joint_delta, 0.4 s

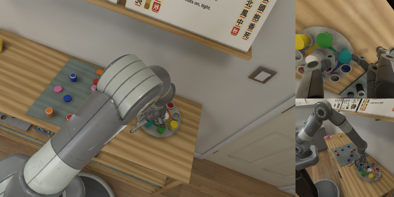R joints 36 40 12 105 -24 43 -152, 539 -240 68, -1 0 -100, -57 83 1, 34, tips 0 -29 176, 30 101 174, 0 28 178, -30 95 176. Torso joints 804. Base. Camera 85 -201 926, 57 1 -82, 29 -94 19

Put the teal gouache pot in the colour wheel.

R499506499499500494504501t500498500i500500500m500501500r500500500 B500500500
